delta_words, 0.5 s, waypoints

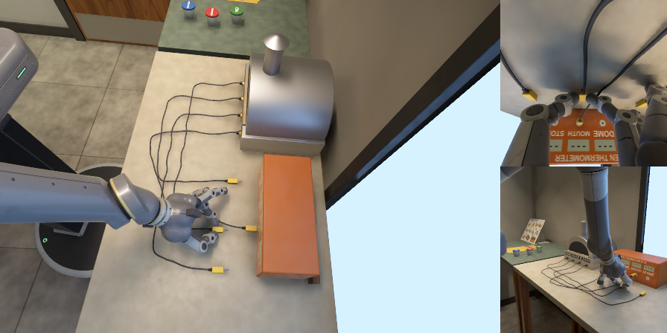R -39 713 172, 59 81 3, -1 -3 100, 10, tips 0 -20 175, 30 111 168, 0 14 177, -30 100 174. Camera 738, 8 89 45, 100 -9 0

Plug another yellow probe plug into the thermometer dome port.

R up 12 near 3 tipnear 1 close 10t500504499i500492505m500496498r500500500
